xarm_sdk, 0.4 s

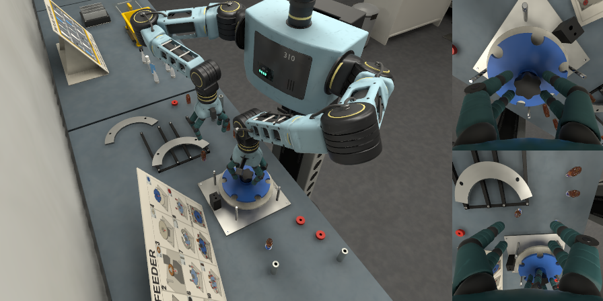R 281 -134 1002, 0 0 -100, -94 34 -1, 69, tips 18 -43 131, 19 43 131, -19 43 131, -19 -43 131. L 306 62 959, 0 0 -100, 43 -90 0, 44, tips 19 30 131, 19 -30 131, -19 -30 131, -19 30 131. Base. Camera 749 446 1753, -45 -48 -76, -72 70 -2
right.set_servo_cartesian([280.7, -134.0, 1002.3, -179.7, -0.1, -109.9])
right.set_gripper_position(529)
right.move_thumb(18.4, -43.1, 130.8)
right.move_index(18.6, 42.5, 130.8)
right.move_middle(-18.6, 43.1, 131.3)
right.move_ring(-18.6, -43.3, 130.9)
left.set_servo_cartesian([305.9, 61.9, 959.2, 179.7, -0.1, 25.7])
left.set_gripper_position(337)
left.move_thumb(18.7, 30.2, 131.2)
left.move_index(18.6, -30.3, 131.3)
left.move_middle(-18.6, -30.1, 131.1)
left.move_ring(-18.6, 29.7, 131.1)
base.move(0.0, 0.0, 0.0)

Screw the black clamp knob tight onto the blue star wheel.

right.set_servo_cartesian([280.5, -134.1, 1002.4, -179.6, -0.2, -109.9])
right.set_gripper_position(530)
right.move_index(18.6, 42.8, 130.8)
right.move_middle(-18.6, 43.9, 131.0)
right.move_ring(-18.6, -43.6, 131.2)
left.set_servo_cartesian([306.7, 61.5, 959.7, 179.8, -0.1, 86.3])
left.move_thumb(18.7, 30.1, 131.3)
left.move_index(18.6, -30.4, 131.2)
left.move_middle(-18.6, -30.8, 131.0)
left.move_ring(-18.6, 29.8, 131.1)
base.move(0.0, -0.1, 0.0)
